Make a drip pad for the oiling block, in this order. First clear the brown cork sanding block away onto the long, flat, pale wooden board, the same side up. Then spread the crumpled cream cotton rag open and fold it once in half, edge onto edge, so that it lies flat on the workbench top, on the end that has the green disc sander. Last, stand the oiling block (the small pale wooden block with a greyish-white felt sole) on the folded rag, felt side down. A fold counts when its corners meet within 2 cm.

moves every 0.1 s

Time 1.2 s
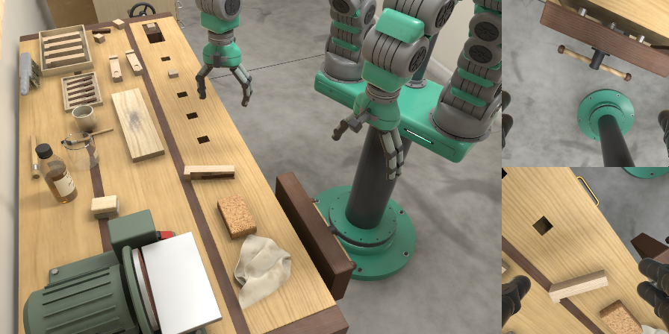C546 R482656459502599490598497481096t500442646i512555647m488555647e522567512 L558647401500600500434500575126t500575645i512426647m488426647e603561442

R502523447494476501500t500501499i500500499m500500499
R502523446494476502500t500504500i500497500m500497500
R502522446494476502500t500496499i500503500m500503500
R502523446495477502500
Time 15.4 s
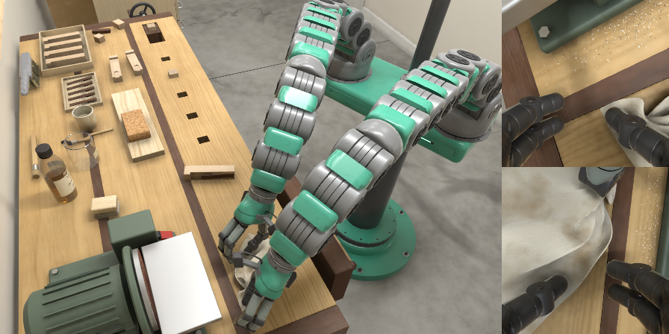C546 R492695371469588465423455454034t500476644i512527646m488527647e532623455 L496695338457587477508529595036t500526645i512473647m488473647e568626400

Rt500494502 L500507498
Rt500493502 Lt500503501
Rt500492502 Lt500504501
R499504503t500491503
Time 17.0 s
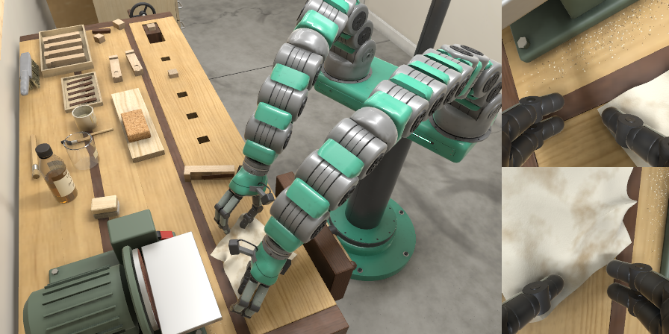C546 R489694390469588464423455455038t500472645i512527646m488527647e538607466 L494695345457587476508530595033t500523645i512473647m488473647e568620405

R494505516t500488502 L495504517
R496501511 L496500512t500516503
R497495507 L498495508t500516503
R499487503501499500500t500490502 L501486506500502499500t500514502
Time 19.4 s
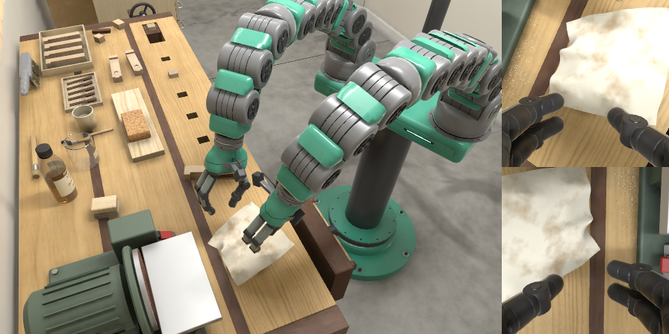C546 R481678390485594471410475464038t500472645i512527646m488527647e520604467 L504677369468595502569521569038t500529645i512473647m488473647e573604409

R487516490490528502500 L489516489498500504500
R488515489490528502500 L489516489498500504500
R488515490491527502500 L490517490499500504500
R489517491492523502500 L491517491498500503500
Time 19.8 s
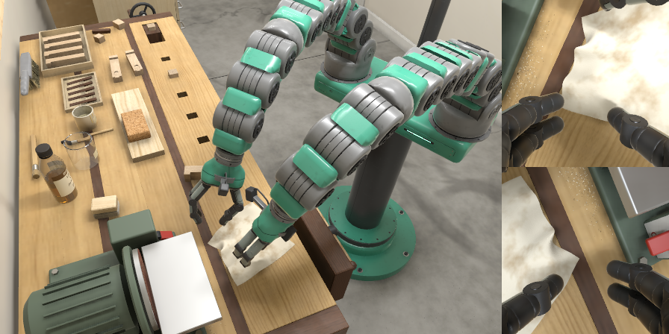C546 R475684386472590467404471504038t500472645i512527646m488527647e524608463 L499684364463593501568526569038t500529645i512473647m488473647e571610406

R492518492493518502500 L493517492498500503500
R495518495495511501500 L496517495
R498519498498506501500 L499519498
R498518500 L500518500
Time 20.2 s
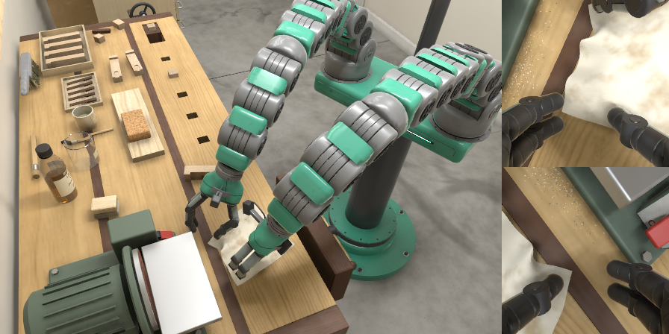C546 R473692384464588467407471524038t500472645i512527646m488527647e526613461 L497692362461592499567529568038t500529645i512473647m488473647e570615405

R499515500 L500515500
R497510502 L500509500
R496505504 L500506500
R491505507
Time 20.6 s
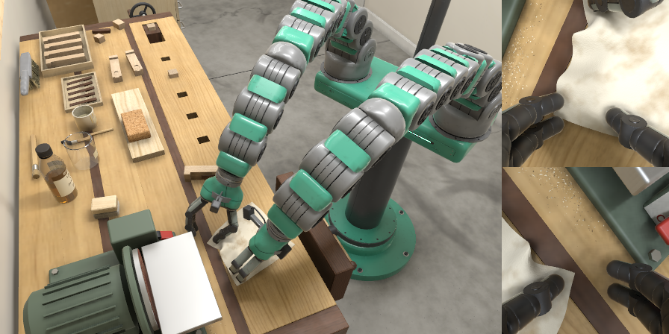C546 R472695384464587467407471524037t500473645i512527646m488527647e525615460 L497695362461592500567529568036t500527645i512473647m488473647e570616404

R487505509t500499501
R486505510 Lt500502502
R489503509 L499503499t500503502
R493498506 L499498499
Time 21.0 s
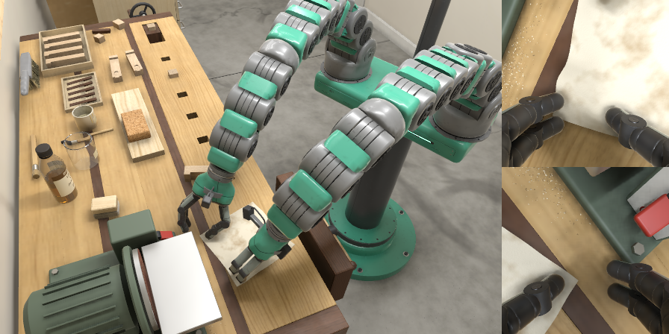C546 R467695387464587467407471524037t500473645i512527646m488527647e522614462 L497695362461592500567529568036t500527645i512473647m488473647e570617404

R496492503501499500500 L500492499
R501485502502496500500 L501485501500501500500
R506481503503493499500 L503480503500501499500t500500499
R513481505505487499500 L505481507501502498500t500499499
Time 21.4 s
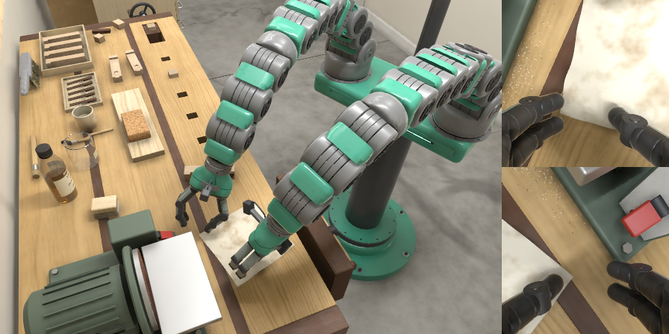C546 R468690389466588467406471519038t500472646i512527646m488527647e522611464 L498690362461592500568529568039t500529646i512473647m488473647e570614405

R518484506507480498500 L508484510502503496500
R521486508509476497500 L509487511502503496500
R522488509511474496500 L510488511502503495500
R523488509511473496500 L512488510502503495500
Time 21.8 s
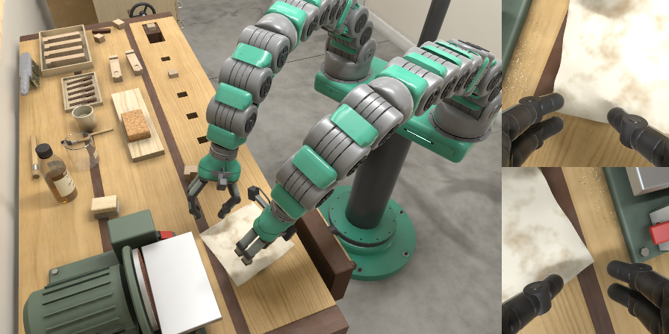C546 R476684392479593469405474485038t500472646i512527646m488527647e521605467 L502684367466594503572523566038t500528645i512473647m488473647e571609407

R522489510511472496500 L513489509503504495500
R520489511510474497500 L512489508503504495500
R518491511510476497500 L511491508502503495500
R516492504508482497500 L505493509501502496500
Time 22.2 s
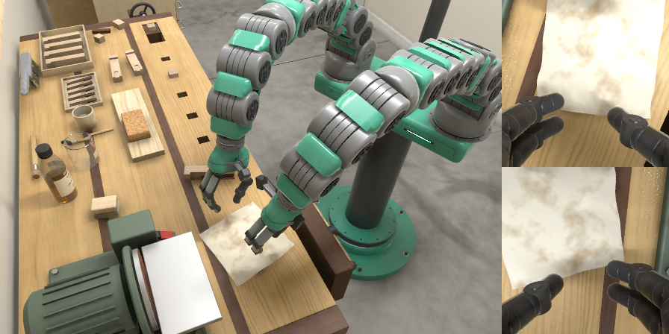C546 R485680396493597478416482448038t500472646i512527646m488527647e520603467 L507679370473596507576517563038t500528645i512473647m488473647e572606408

R514494499505488498500 L500496510502502497500
R509498498503494499500 L498499507
hold
hold
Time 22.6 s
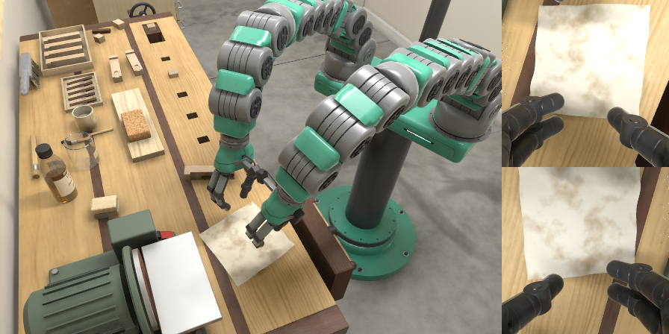C546 R489678396497598481422486439038t500472646i512527646m488527647e519605466 L507678373475596510577514562038t500528645i512473647m488473647e572606408

hold
R501506498500500499500 L498506501
R501512497500500498500 L497512500500501498500
R500521496500501496500e489518497 L495522499501502498500
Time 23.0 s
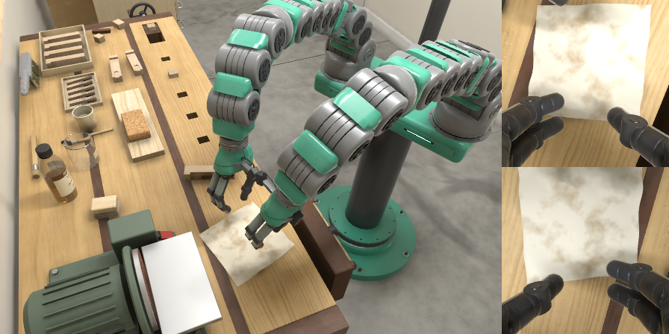C546 R489680396499598481422487439038t500472646i512527646m488527647e518606466 L507680373475596511578513561038t500528645i512473647m488473647e571608407

R499528495500502495500 L493528498501502497500
R498530496499502495500 L493531499501502497500
R499529496499502495500 L495530499501502497500
R499524497 L496525500501501498500
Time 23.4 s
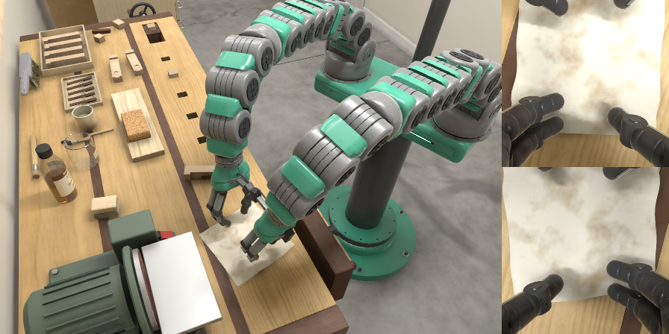C546 R488692394506598479420492441038t500472646i512527646m488527647e513615464 L505692372479597515580508559038t500528645i512473647m488473647e567619403

R500519499500501499500 L497519499
R501512500500500500500 L499512500
R501507501 L500507500
L500506500
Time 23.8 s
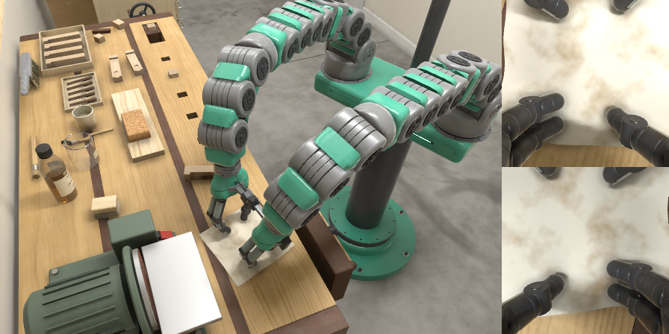C546 R488696394508597479419494441037t500473645i512527646m488527647e512618464 L504696372479597516580507559037t500528645i512473647m488473647e565623403

R500506500
Rm500499500
Lt500501501
Rt500502500i500498500m500497500 Lt500499501i500503500m500503500
Rt500504500i500496500m500495500 Lt500497501i500505500m500505500
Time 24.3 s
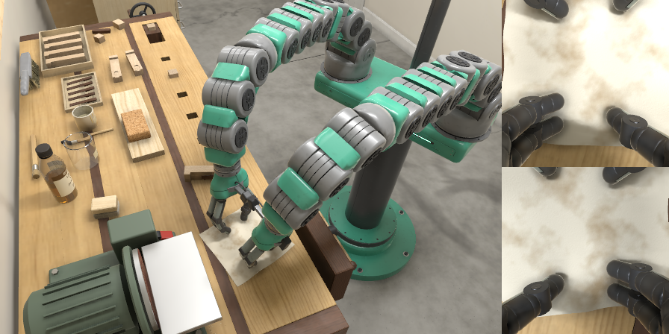C546 R488696394508597479419494441037t500472645i512527646m488527647e511618464 L504696372480597516580507559037t500527645i512474647m488473647e565623403

Lt500496501i500505500
R500505500i500496500m500495500 Li500505500m500505500
Ri500496500m500495500 Lt500495500i500505500m500505500
Rt500504500i500496500m500495500 Lt500495500i500505500m500505500
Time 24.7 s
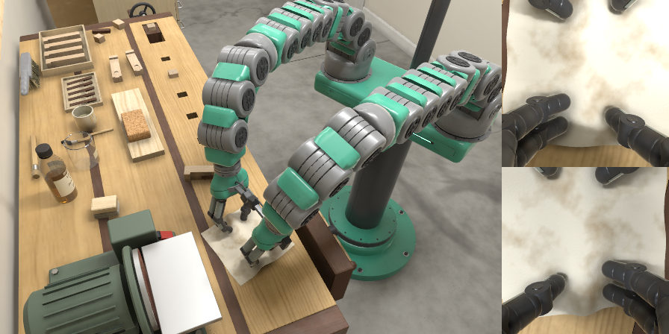C546 R488696394508597479420494441031t500474645i512522646m488522646e512618464 L504696372480597516580507559030t500526646i512480647m488478647e565623403

Ri500496500m500495500 Li500505500m500505500
Rt500504500i500496500m500495500 Lt500495500i500505500m500505500
Rt500504500i500496500m500495500 Lt500495500i500505500m500505500
Rt500504500i500496500m500495500 Lt500495500i500506500m500505500
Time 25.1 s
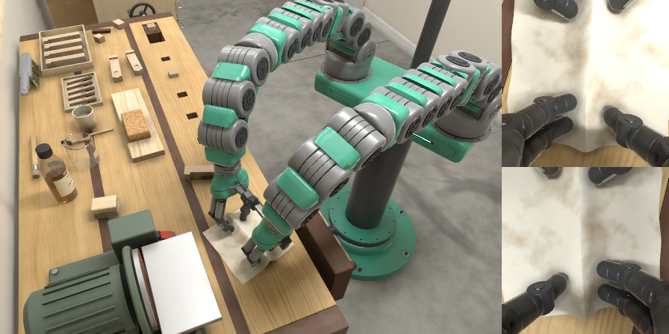C546 R488696394507597479420493441025t500475645i512517646m488518646e512618464 L504696372480597516580507559023t500524646i512485647m488482647e565623403

Rt500504500i500496500m500495500 Lt500494500i500506500m500505500
Rt500504500i500496500 Li500506500m500505500
Rt500504500i500496500m500496500 Lt500494500i500506500m500505500
Rt500504500i500496500m500496500 Lt500494499i500506499m500505500
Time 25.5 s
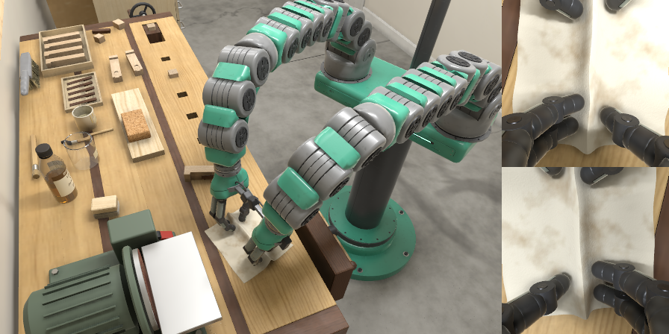C546 R488696394507597479420493441018t500478645i512513646m488514646e512617464 L504696372480597516580507559015t500522646i512492647m488487646e565623403

Rt500504500i500496500m500496500 Lt500499499i500506499m500504500
Rt500504500i500496500m500501500 Li500506499m500504500
Rt500504500i500496500m500501500 Li500505500m500504500
Rt500504500i500496500 Lt500499500
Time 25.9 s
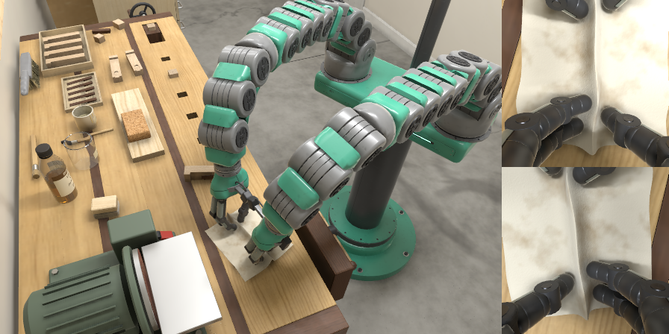C546 R488696394507597479420493441012t500482645i512509646m488514646e512617464 L504696372479597516580507559010t500523645i512498646m488492646e565623403

Rt500504500i500495500 Lt500500501m500503501
Rt500504500i500495500m500501500 Lm500503501
Rt500504500i500495500m500501501 Lm500503501
Rt500504500i500495500 Lm500504501
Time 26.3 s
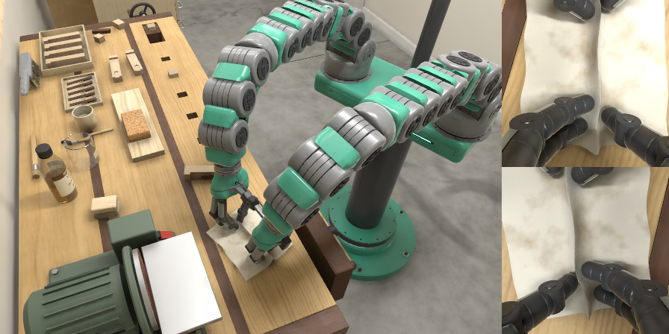C546 R488696394507597479420493441007t500485645i512504647m488515646e512617464 L504696372479597516580508559008t500523646i512500646m488496646e565623403

Rt500504500m500502501 Lt500500499m500504500
Rt500504501 Lt500493498i500504498m500502499
Rt500504500 Lt500492498m500501499
Rt500505500
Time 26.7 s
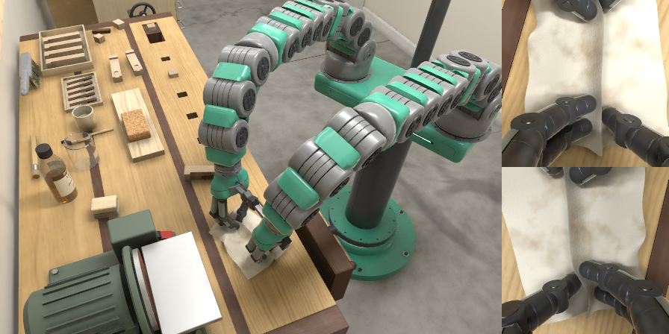C546 R489696394507597479420493441004t500488646i512503648m488515646e512617464 L504696372479597516580507559004t500522645i512502645m488499645e566623403

Rt500506500
hold
Rt500506499
Rt500507499
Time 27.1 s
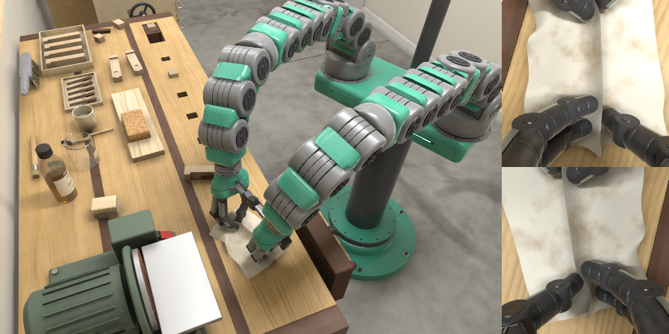C546 R489696394507597479420493441002t500490646i512504648m488516646e512617464 L505696372480597516580507559003t500521645i512503645m488499645e565623403

Rt500507497i500492497m500496499
Rt500517491i500484492m500489496
Rt500525485i500477487m500481492
Rt500527483i500476486m500481491
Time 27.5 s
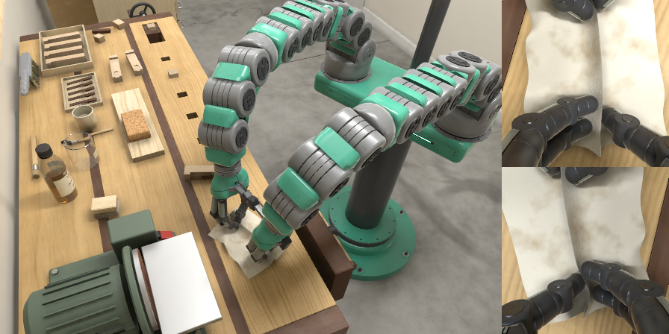C546 R488696394507597479420493441000t500492646i512504648m488512645e512617464 L505696372480597516580507559003t500521645i512503645m488499645e565623403

Rm500483492
Rt500526484 L498505499
hold
hold
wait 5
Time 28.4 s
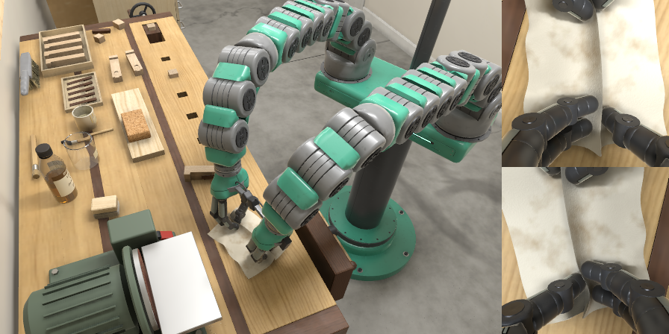C546 R488697394507597479420493441000t500492645i512504648m488512645e512617464 L504696372480597516580506559003t500521645i512503645m488499645e565623403

hold
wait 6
R501500500 L499500500
R501493501 L500493500
R503481502500501501500 L501481501498501502500
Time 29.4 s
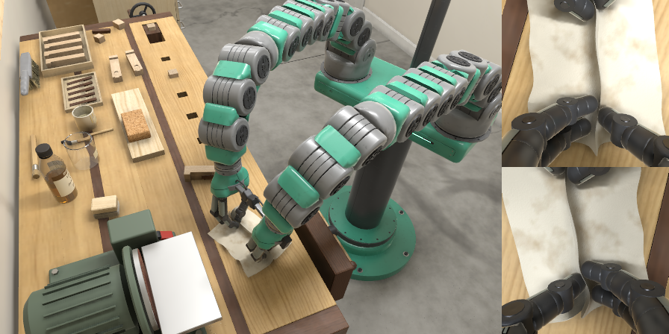C546 R489695394507597479419493441000t500492645i512504648m488512645e512616464 L504695372480597516580507559001t500519645i512503645m488499645e566622403

R504471503500501502500 L503471502t500495498i500502499m500502499
R507466504t500524486i500477488m500485494 L506466504498501501500t500494498i500503499m500503499
R511465506500501501500t500521488i500479489m500487495 L510466506499501500500t500493498m500504499
R518470510502502498500t500519490i500481491m500489496 L516471510501502498500t500492497i500504498m500505498
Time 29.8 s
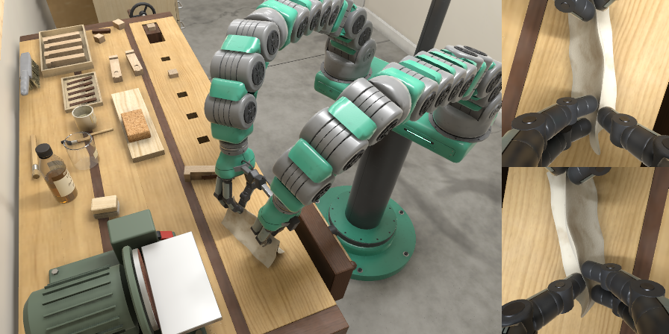C546 R492681396505597477419491443000t500492645i512504648m488512645e517606467 L508681374478596515581510558001t500519645i512503645m488499645e569611405

R525477514504502496500t500521488i500479489m500488495 L523478513503502495500t500491497i500505498m500505498
R530483517505502494500t500524486i500477488m500486494 L528483515503502493500t500490496i500506497m500506497
R532484518505502494500t500526484i500475486m500484493 L530484517504502492500t500489496
R532487518506502494500 L531487517505502492500t500488496i500507497m500507497
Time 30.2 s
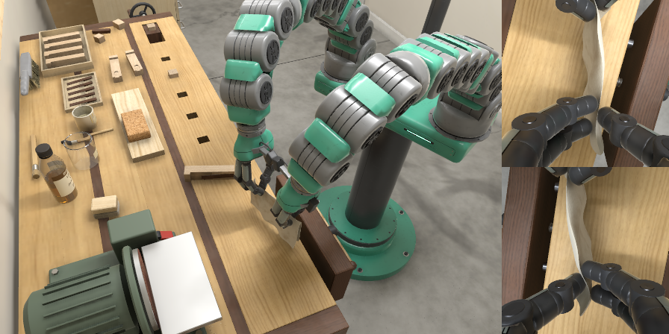C546 R505674403513598482417501445000t500492645i512504648m488511645e523596471 L519674381486597521583500555000t500519645i512503645m488499645e575601408

R529488516506502494500 L528489515504502493500t500488495i500508496
R522490512504501495500 L521490511503502494500t500487495m500508497
R514494508503500497500 L514494508t500486494i500509495m500509496
R508498504503500498500t500522487i500477488m500490495 L507498504501501497500t500485494
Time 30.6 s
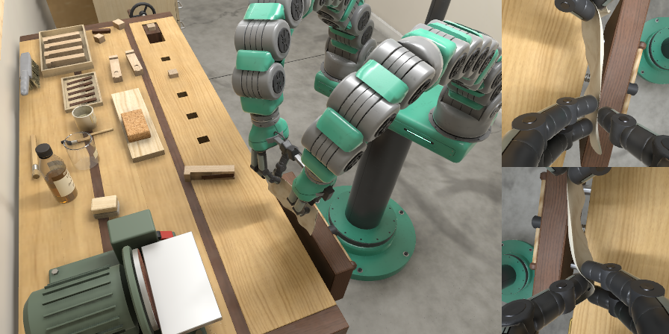C546 R513671408518597486416508446000t500494645i512504648m488508644e528590473 L527671386492597524584493554000t500519645i512503645m488500645e579595410

Rt500519489i500479489m500491496 Lt500484493i500510494m500510495
Rt500521489i500478489 Lt500483493i500511494
Rt500520489i500479489 L500501500500500499500t500482492m500511494
Rt500517491i500481490m500494497 Li500512494
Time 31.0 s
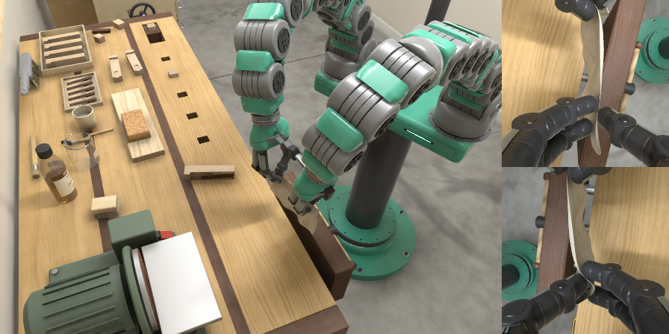C546 R513671408519597487416509447000t500494645i512505648m488508644e528590473 L528671386493597525584492553000t500518645i512503645m488500645e579595410

Rt500515492i500482491m500495498 Lt500481491i500512493m500512493
Ri500483492 Lt500480491i500513493m500512493
R500500500t500517490i500481490m500493497 Lt500479490i500514492m500513493
Rt500520489i500479489m500491496
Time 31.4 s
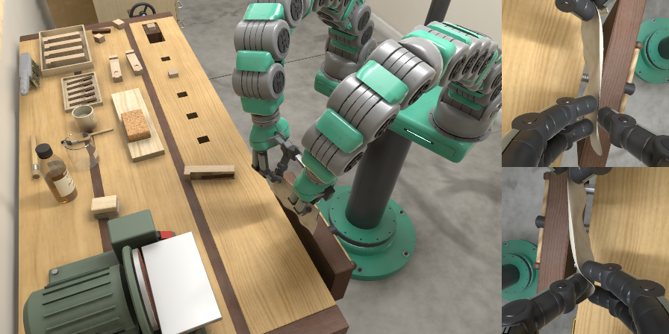C546 R513671408519597487416509447000t500494645i512505648m488508644e528590473 L528671386493597525584492553000t500518645i512502645m488501645e579595410

Rt500517491i500481490m500493497 Lt500480491
Rt500512494i500484493m500497499 Lt500485494i500510495m500509496
Rt500511494i500486493m500498499 Lt500489496i500507497m500506498
Lt500486495i500509496m500507497
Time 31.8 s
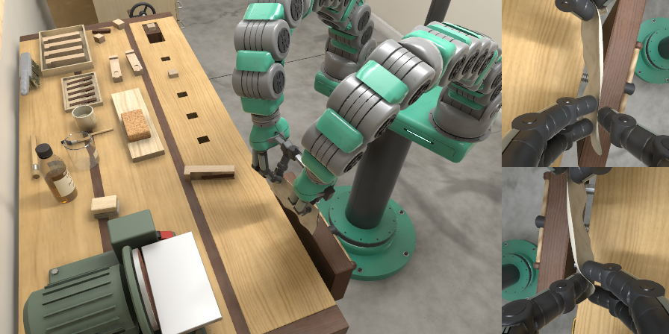C546 R513671408519597487416509446000t500494645i512505648m488509644e528590473 L528671386493597525584492553000t500519645i512502645m488500645e578595410

Rt500513494i500484493m500496499 Lt500484493i500510494m500509495
Rt500511494i500485493m500497499 Lt500482492i500511493m500511494
Rt500512494 Lt500488495i500507496m500506497
Rt500513493i500484492m500496498
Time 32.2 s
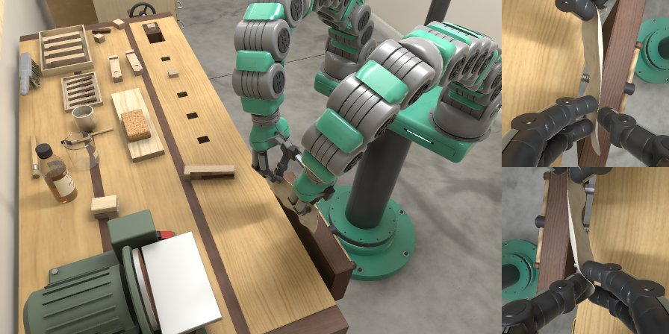C546 R513671408519597487416509446000t500494645i512505648m488509644e528590473 L528671386493597525584492553000t500519645i512502645m488500645e579595410

Rt500515492i500482491m500495497 Li500507497
Rt500516491m500494497 Lt500487495i500508496m500507496
Rt500514493i500484492m500496498
Rt500516492i500482491m500494498 Lt500485494i500510495m500509496
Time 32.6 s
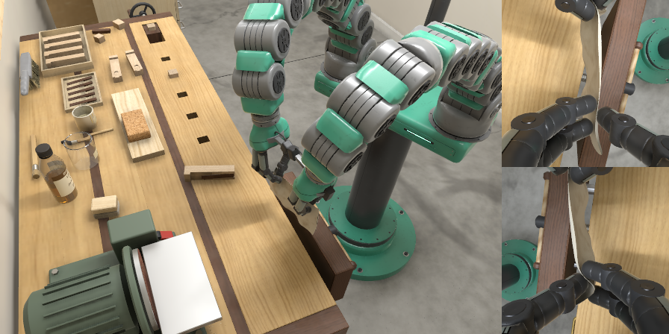C546 R513671408519597487416509446000t500494645i512505648m488509644e528590473 L528671386493597525584492553000t500518645i512502646m488500645e578595410

Rt500514493i500483492m500496498 Lt500487495i500508496m500507497
Rt500516492i500481491m500494498 Lt500489495m500506497
Rt500514493i500483492m500496498 Lt500489496
Rt500512494i500484493m500497499 L500500500499500499500t500487495m500507496
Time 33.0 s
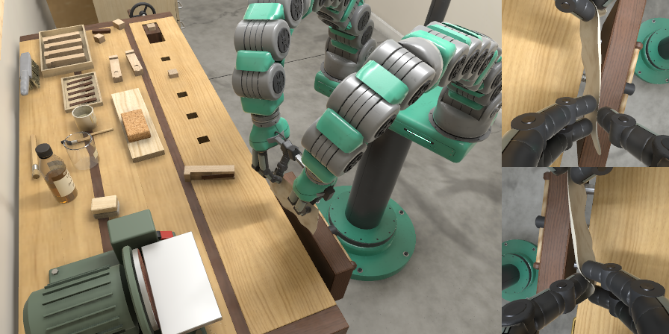C546 R513671408519597487416509446000t500494645i512505648m488509644e528590473 L528671386493597525584492553000t500518645i512502646m488500645e578595410

Rt500511494i500485493m500498499 Lt500489496m500507497
Rt500514493i500483492m500496498
Rt500512494i500484493m500497499 Lt500488495
Lt500485494i500511494m500510495
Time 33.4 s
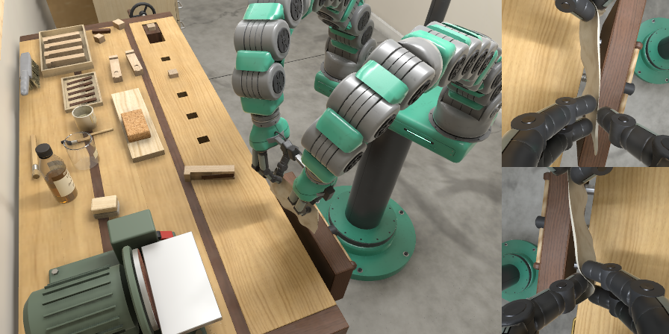C546 R513671408519597487416509447000t500494645i512505648m488509644e528590473 L528671386493597525584492554000t500518645i512502646m488500645e578595410

Lt500488495i500509495m500508496
Rt500515492i500482491m500495498 Lt500489496i500508496m500507497
R500500500501500502500t500513494i500485493m500496499
Lt500486495i500510495m500509496
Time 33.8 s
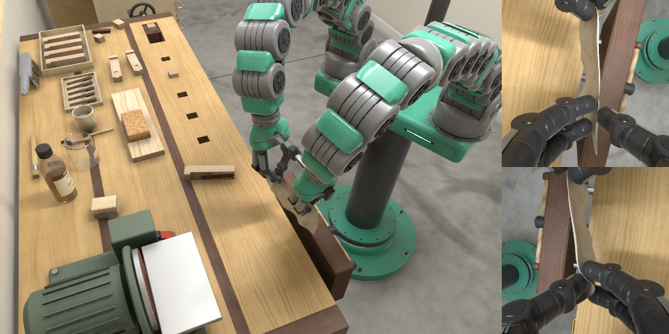C546 R513671408519597487416509447000t500494645i512505648m488509644e528590473 L528671386493596525584492554000t500518645i512501646m488500646e578595410

Rt500515492i500482491m500495498 Lt500484493i500512494m500511494
Rt500518490i500480490m500492497 L500500501498500498500t500486494i500510495m500509495
Rt500520489i500479489m500490496 Lt500489496i500508496m500507497
Rt500523487i500477488m500489495 Lt500488495i500509495m500507496
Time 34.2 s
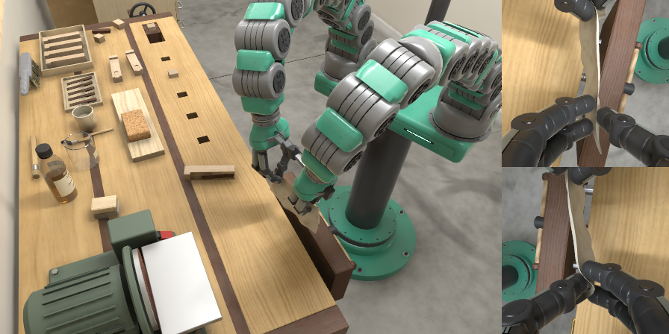C546 R513671408519597486416509447000t500494645i512505648m488508644e528590473 L528671386493597525584492554000t500518645i512501646m488500645e578595410

R501500500502499501500t500525485i500475486m500487494 L500501500t500489496i500508496m500506497
Lt500486495i500510495m500508496
Lt500488495i500509495
Lt500489496i500508496m500507497
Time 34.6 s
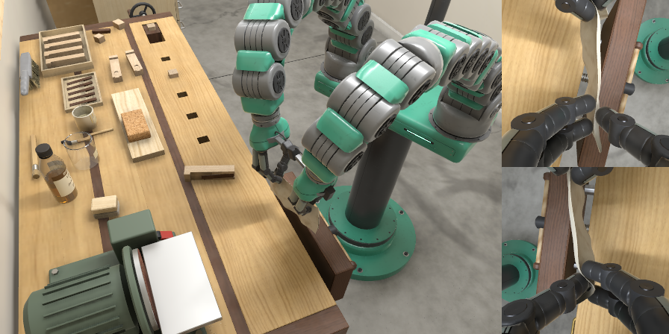C546 R514671408519597487416509446000t500494645i512505648m488508644e528590473 L528671386493597525584492554000t500518645i512501646m488500645e579595410

Lt500486494i500510494m500509495
Rt500522487i500477488m500489495 Lt500484493i500512493m500510495
Rt500523486i500476487m500488494 Lt500486494i500511494m500509495
Rt500524485i500475486m500487494 Lt500489496i500508496m500506497
